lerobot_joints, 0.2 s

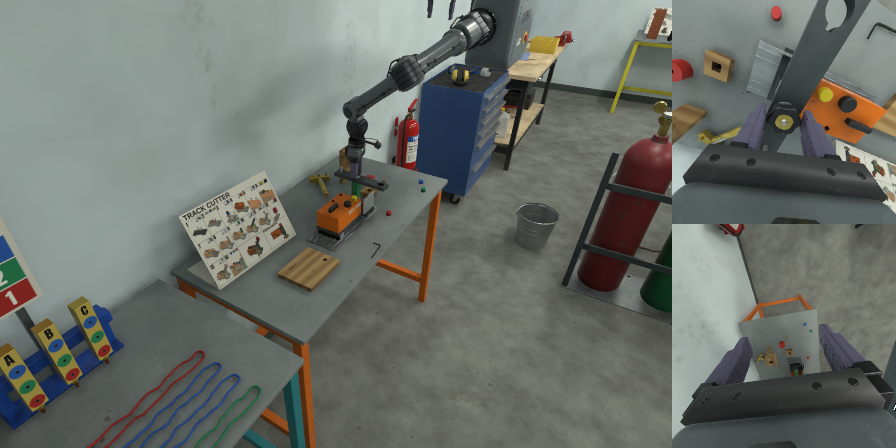R joints -14 141 48 129 -68 51 78, 340 -218 728, 0 0 -100, -100 0 0, 94. L joints 46 72 -83 86 -53 -11 113, 363 503 215, 1 0 -100, -21 98 0, 49. Torso joints 781. Base. Camera -467 1916 1079, 45 -68 -57, -84 -55 -1
{"right_j1.pos": -13.6, "right_j2.pos": 141.0, "right_j3.pos": 48.2, "right_j4.pos": 128.6, "right_j5.pos": -67.7, "right_j6.pos": 50.8, "right_j7.pos": 78.3, "right_grip.pos": 100, "left_j1.pos": 45.7, "left_j2.pos": 71.8, "left_j3.pos": -82.9, "left_j4.pos": 86.5, "left_j5.pos": -53.4, "left_j6.pos": -10.7, "left_j7.pos": 112.6, "left_grip.pos": 52, "t1.pos": 780.8, "forward.pos": 0.0, "left.pos": 0.0, "turn_left.pos": 0.0}

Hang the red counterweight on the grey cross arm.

{"right_j1.pos": -13.6, "right_j2.pos": 141.0, "right_j3.pos": 48.2, "right_j4.pos": 128.6, "right_j5.pos": -67.7, "right_j6.pos": 50.8, "right_j7.pos": 78.3, "right_grip.pos": 100, "left_j1.pos": 45.4, "left_j2.pos": 71.7, "left_j3.pos": -82.6, "left_j4.pos": 86.5, "left_j5.pos": -53.4, "left_j6.pos": -10.8, "left_j7.pos": 115.0, "left_grip.pos": 10, "t1.pos": 780.8, "forward.pos": 0.2, "left.pos": -0.1, "turn_left.pos": 0.0}
